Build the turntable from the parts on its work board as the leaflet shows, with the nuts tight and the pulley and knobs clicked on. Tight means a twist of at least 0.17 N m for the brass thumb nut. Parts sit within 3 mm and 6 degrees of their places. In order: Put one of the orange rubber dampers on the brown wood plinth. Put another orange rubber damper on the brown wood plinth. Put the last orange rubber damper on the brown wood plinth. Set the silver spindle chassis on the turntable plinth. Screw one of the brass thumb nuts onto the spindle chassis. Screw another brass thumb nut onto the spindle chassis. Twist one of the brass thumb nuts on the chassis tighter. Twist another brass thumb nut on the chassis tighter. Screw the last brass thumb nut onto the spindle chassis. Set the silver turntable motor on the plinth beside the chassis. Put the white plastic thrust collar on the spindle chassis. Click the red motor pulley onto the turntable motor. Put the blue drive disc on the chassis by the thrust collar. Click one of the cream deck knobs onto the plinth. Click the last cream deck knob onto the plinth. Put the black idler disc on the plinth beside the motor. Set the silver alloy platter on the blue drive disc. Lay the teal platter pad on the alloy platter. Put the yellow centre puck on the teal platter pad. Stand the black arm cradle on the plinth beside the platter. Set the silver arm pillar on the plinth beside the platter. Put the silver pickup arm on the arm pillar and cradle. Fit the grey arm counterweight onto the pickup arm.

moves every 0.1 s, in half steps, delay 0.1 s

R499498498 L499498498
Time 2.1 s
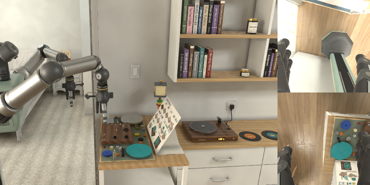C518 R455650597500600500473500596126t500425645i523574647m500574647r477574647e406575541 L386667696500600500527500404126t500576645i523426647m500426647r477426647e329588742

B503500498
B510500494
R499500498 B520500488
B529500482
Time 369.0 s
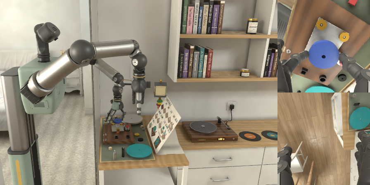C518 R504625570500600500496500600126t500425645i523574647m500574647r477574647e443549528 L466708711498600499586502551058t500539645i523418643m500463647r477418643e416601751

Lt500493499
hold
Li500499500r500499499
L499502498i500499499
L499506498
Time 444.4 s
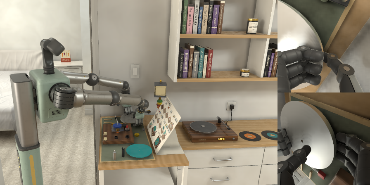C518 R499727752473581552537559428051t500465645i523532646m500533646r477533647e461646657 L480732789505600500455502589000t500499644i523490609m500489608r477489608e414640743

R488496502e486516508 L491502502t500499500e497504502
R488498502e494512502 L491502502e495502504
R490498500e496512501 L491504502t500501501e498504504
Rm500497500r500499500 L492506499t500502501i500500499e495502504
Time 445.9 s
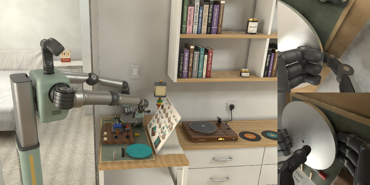C518 R499727753474581552537558428051t500465645i523533647m500534647r477533647e461646658 L480732790506600498454504589000t500498644i523489608m500489609r477489608e413639745

R488498502m500494499r500499499 L498500494499500498500t500508504m500500499
R490498503 L496502495i500500499
R488498504m500493499e488520504 Li500500499
R487496506e500508497
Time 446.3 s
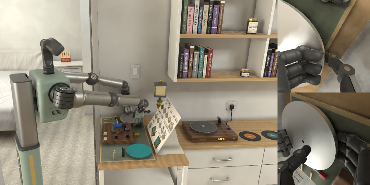C518 R499727753474581552537558428052t500465645i523533647m500534647r477533646e458649659 L480732789506600497454505589000t500501645i523489609m500489608r477489608e413639745

R485498504m500492499e503506495
R485498504m500491499r500498500e499508498
R484498502i500498500e496508501
Re494508502 Lt500505503
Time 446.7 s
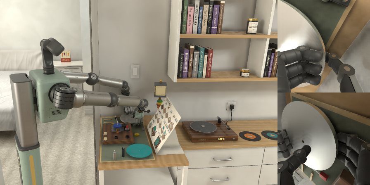C518 R499727754474582552537558427053t500465645i523534647m500535646r477534646e459649658 L480732789506600497454505589000t500501645i523489608m500489608r477489608e413639745

Rm500490499
R486498501 Lt500504503
Rm500489499r500497500
Ri500497500
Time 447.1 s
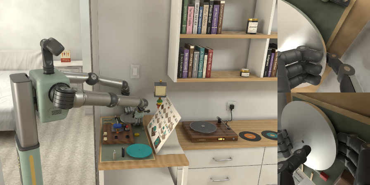C518 R498727754474581552537558427052t500465645i523534647m500535646r477533646e458649658 L480731789506600497454506589000t500501645i523489608m500489608r477489608e413639745

Lt500504503
R489498499m500489499 Lt500504503
R491496495m500489499r500498501e509494498 L498502494t500503503
R492496493m500489499e514488492 L496500495
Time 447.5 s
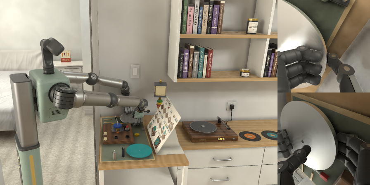C518 R498727754474581552537558427052t500465645i523533647m500534647r477533646e458650659 L480731789506600497454506589000t500501645i523489608m500489608r477489608e413639745

Rm500489499e506496495 L493500498503502500500t500503502
Rr500499500 L492502499504500502500t500504502
R490496500i500501500 L490502500505500503500
Rr500501499 L488502502
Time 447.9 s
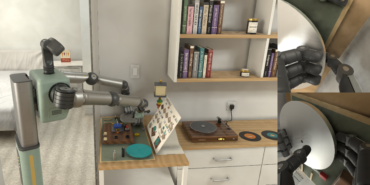C518 R499728754473581552537558428050t500465645i523532647m500532647r477531647e460647658 L480732790506600498454504589000t500499645i523489608m500489608r477489608e413639745

R488494502m500491498 L488504502504500502500
Rm500492498 L487506503
R489496499i500501500r500501500 L488508502503500500500
L488510502t500506503m500500501
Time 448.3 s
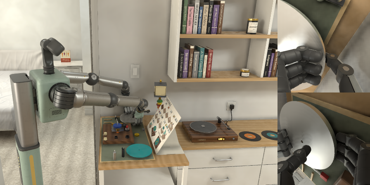C518 R498728754473581552537558428049t500465645i523532647m500532647r477532646e458650659 L479732791505600500455502589000t500499645i523489608m500489608r477489608e414639744

Rm500492498 L488512502
Rm500493498r500501500 L488514504503500500500t500507503r500500501e501522492
hold
Lt500508504
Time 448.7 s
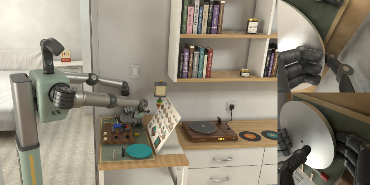C518 R498728754473581552537559428049t500465645i523532647m500531646r477532646e457651659 L479732791505600500455503589000t500498644i523488608m500489608r477489608e413640744

Ri500501500m500494499 Li500501501
Lt500509504r500501500
R493496495i500502500 L490510500i500502501
R495496494m500494499e510484497 L492504499m500501501
R497496490m500495499 L492500499t500509504
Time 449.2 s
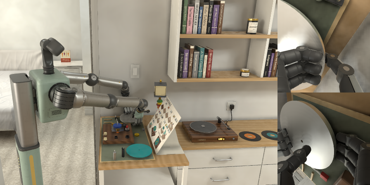C518 R498728754473581552537559428049t500465645i523532646m500532646r477532646e456652659 L479732791506600499455503589000t500498644i523489608m500489608r477489608e413641744

R497494490r500502501 L493496498t500509504
R498494488 L493492501
Rm500497500 L493492503e501508494
Ri500501500m500498500r500501500 L493492503504500499500t500499500i500499499m500500499e502506496
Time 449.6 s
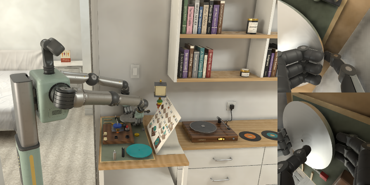C518 R498727754473581552537559428047t500465645i523533646m500530646r477533647e460647658 L479731792505600500454502589000t500507648i523490609m500489609r477489608e413640744

R495496491m500499500 L492498499505500496500t500494498e499508498
Ri500499500 L492500499505500496500e497504502
Rm500501500 L492502499503500498500t500494498r500499500
R494496492m500503500 L492502496502500496500
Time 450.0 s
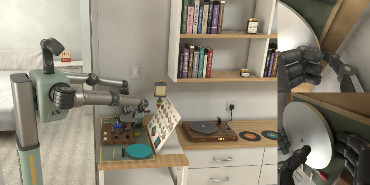C518 R499727754473581552537559428047t500465645i523534646m500529646r477533647e460647658 L478732793507600503454500589000t500503646i523489608m500489608r477489608e413640745

Rr500499500 L493502495t500498499
Rm500503500 L493502495
hold
L492500493i500500501
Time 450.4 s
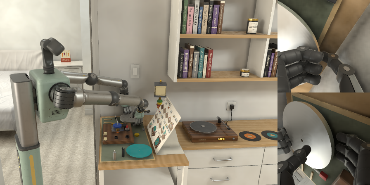C518 R499727754473581552537559428050t500465645i523533646m500532646r477533647e460647657 L478733794508600504454501589000t500500645i523489607m500489608r477489608e412640746

hold
hold
L495498494
hold
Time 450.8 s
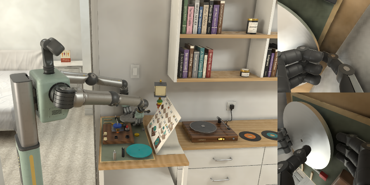C518 R499727754473581552537559428050t500465645i523533646m500533646r477533647e460647657 L478733793508600503454501589000t500500645i523489608m500489608r477489608e412640746

Li500499501
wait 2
R494496492
R493494491
R495494491
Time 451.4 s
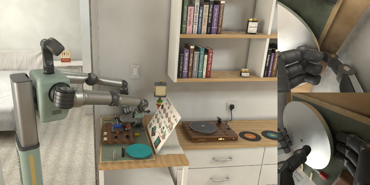C518 R498727754473581552537559428050t500465645i523533646m500533646r477533647e461646657 L478733793508600503454501589000t500500645i523489608m500489608r477489608e412640746

hold
hold
hold
L493496495
Re503504500 Le502508499
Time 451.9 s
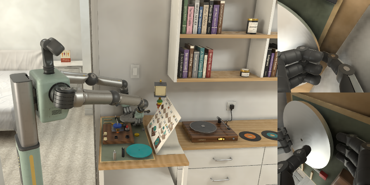C518 R498727753473581552537559428050t500465645i523533646m500533646r477533647e462645657 L478733793508600503454501589000t500500645i523489608m500489608r477489608e412640746

Re512500496 Le500510503
R497494493e515500493 Le499510506
Re513502494 Le498510507
Re509508495 Le498512507
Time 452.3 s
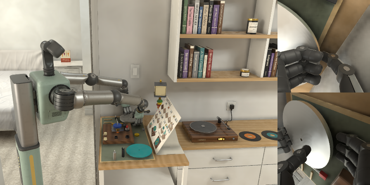C518 R498727753473581552537559428050t500465645i523533646m500533646r477533647e465643655 L479733793508600503454501589000t500500645i523489608m500489608r477489608e412641747

Re507512497 Le498512507
Re506512498 Le499514506
Re504514499 Le500516503
R498498497e502516499 Li500501500e501516502
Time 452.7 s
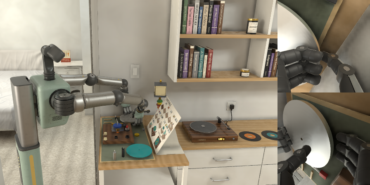C518 R498727753473581552537559428050t500465645i523533646m500533646r477533647e468643653 L478733793508600504454501589000t500500645i523488609m500489608r477489608e410642750

R498498497e500518500 Le500516500
Re498518501 L493500495e502516499
Le502514496
hold
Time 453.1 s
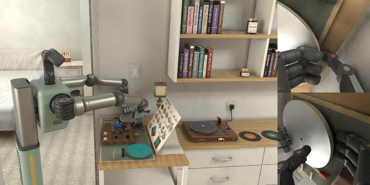C518 R498727753473581552537559428050t500465645i523533646m500533646r477533647e469644652 L478733793508600504454501589000t500500645i523489608m500489608r477489608e409644752

hold
hold
hold
R497500502 L496502495
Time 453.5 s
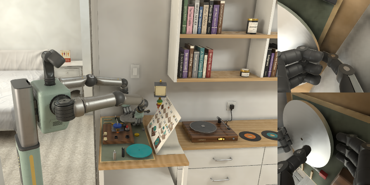C518 R498727753473581552537559428050t500465645i523533646m500533646r477533647e470644651 L478733793508600504454501589000t500500645i523489608m500489608r477489608e409644753

R495502507 L496504495
R493502511
R490500513
R490498513
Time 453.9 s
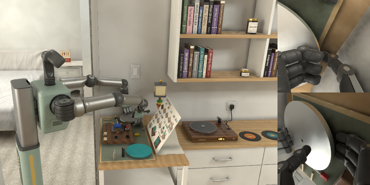C518 R498728755473581552537559428050t500465645i523533646m500533646r477533647e467646654 L478733793508600503454501589000t500500645i523490608m500489608r477489608e410645752

R490498510r500501500 L496498495i500499500
R491498507 L495496494501500502500
R489500506
R491498505 L497498490
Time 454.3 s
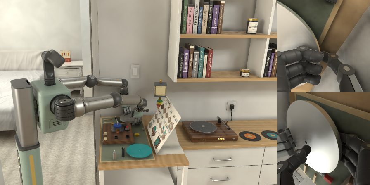C518 R496728758473581552537559428050t500465645i523533646m500533646r477533647e464649657 L478733793508600504454500589000t500500645i523489608m500489608r477489608e410645751

R493498501 L497500490
Rm500500501 L497498490
R496496495 L497494490
R498494494 L497490490
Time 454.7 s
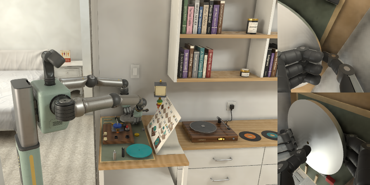C518 R496728759473581552537559428051t500465645i523533646m500533646r477533647e463650658 L479733793507600504454500589000t500501646i523489608m500489608r477489608e410645751

R498492491 L497488490499500498500t500498499
R498490488m500499500 L498484488498500497500t500496498
R499486486 L499482486495500497500
R499486486r500499500 L499480486493500495500t500494497
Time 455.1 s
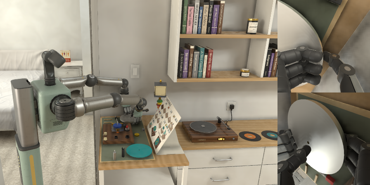C518 R496727759473581552537559428052t500465645i523533646m500534647r477534647e464648657 L479732792508600503454501589000t500503647i523489608m500489608r477489608e409644752

R499488486 L498484484495502497500
R498490488m500497500r500498500 L497486487495502497500t500493496
R500490490m500496500 L496488488
Rr500497499 L495490491t500492496
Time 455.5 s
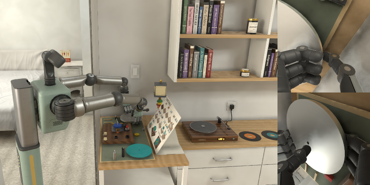C518 R497726757473581553537559428052t500465645i523534646m500535647r477535647e467646655 L480730790511599498455507589000t500503647i523489608m500489608r477489608e409643753

L494494492499500498500t500492496
R496494495i500498500m500495499r500497499 Lt500492496
Lt500492495
Rm500495499r500497500 L495494491
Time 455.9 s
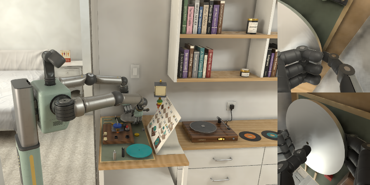C518 R497725757473581552537559428052t500465645i523534646m500535647r477534646e467645654 L480729790512599497455508589000t500501646i523489608m500489608r477489608e408642754

R495496494 L497494490t500492496
R497494493 L499492486497500500500t500493496
R498492491m500495500 L499492483496500498500
R498490491i500497501 L501492482496500498500
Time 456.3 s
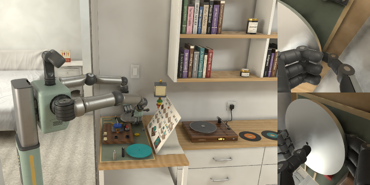C518 R497725756473581552537559428051t500465645i523534647m500534646r477533646e467645654 L481729789512599496455509589000t500500645i523489608m500489608r477489608e408642753

R498490494 L501492482496500498500e505498496
R498490494i500497500m500494499 L501492479495500497500e500498500
R497490493 L499492480t500492496e503500498
R497490493m500493499 L499494483496502498500e508504491
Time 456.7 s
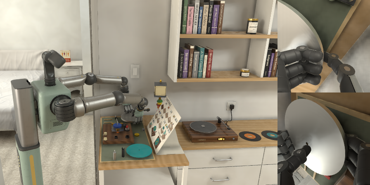C518 R498725755473581552537559428052t500465645i523534647m500534647r477533646e468644653 L482728787513599493455512589000t500501645i523489608m500489608r477489608e407641754

R495494494 L498496484e510508490
Rm500494500 L497496487499500498500e508510491
Ri500498499
L495496491
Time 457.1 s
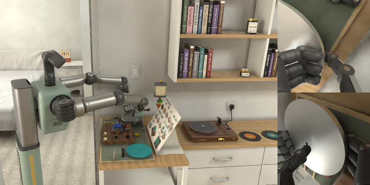C518 R498724754473581552537559428051t500465645i523533647m500533646r477533646e469643652 L482728786514599491456514589000t500500645i523489608m500489608r477489608e407641755

hold
Rr500498500 Lt500493497
R493492498 L495492491
R493478498 L494480489
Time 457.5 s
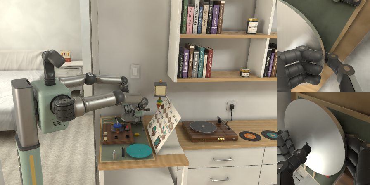C518 R498724754473581552537559428051t500465645i523532646m500533647r477533647e469643652 L482728786514599491456515588000t500500645i523489608m500489608r477489608e407642755

R494462499 L496464488
R494444499i500499500 L496444488
R490434497 L496432485
R488428484 L490426475497500500500e488452507
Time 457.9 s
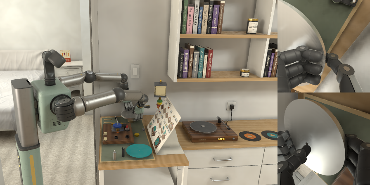C518 R498716755473581552537559428051t500465645i523533646m500534647r477533647e470638651 L482720786515599491456515588000t500500645i523489608m500489608r477489608e406638755

R481430467 L480430459494502499500e472448520
R475448446 L472450446492502499500e463462530
R468466434m500494499e532458431 L469470435489500499500e461474531
R464482429r500499500 L464488429487500500500
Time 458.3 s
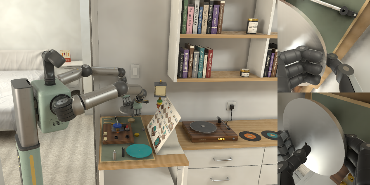C518 R494705747473581553537559428050t500465645i523533646m500533647r477532647e474625641 L479708777515598486457519588000t500498644i523489608m500489608r477489608e399627761

R462492430498500501500 L461496429487500500500t500496498
R462496430 L463498432487500500500
R464496429m500495500 L468498434487502500500
R464492429i500500501 L468498431487502500500t500497498
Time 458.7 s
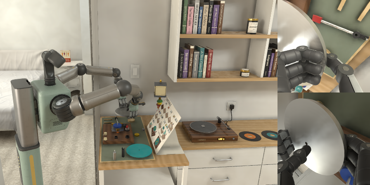C518 R487704732473581553536559428049t500465645i523532646m500532646r477532647e481618625 L471708763515596477457527586000t500498644i523489608m500489608r477489608e387627770

R464492429r500501500 L468496431487500500500
R464492429 L465496431492500499500t500498499
R465494428i500499500 L465496431
R469496430i500499499m500496500 L465496431497500500500e483502508
